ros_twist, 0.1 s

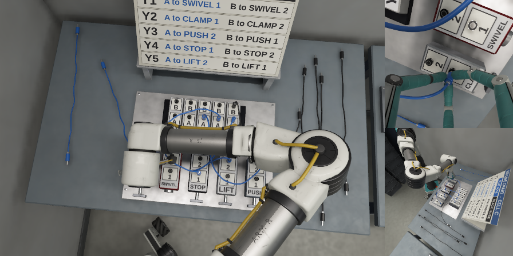R 354 -328 76, 22 3 -98, -58 81 -11, 7, tips 0 -10 198, 11 5 199, -8 4 198. Base. Camera 148 -366 1083, 19 -15 -97, -64 -77 -1

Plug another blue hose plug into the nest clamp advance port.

twist: {linear: {x: 0.000, y: 0.000, z: 0.000}, angular: {x: 0.00, y: 0.00, z: 0.00}}
gripper: {position: 0.000}
thumb: {thumb_x: 0.000, thumb_y: 0.018, thumb_z: 0.002}
index: {index_x: -0.020, index_y: -0.020, index_z: -0.010}
middle: {middle_x: 0.020, middle_y: -0.010, middle_z: -0.010}
cmd_vel: {linear: {x: 0.000, y: 0.000}, angular: {z: 0.00}}
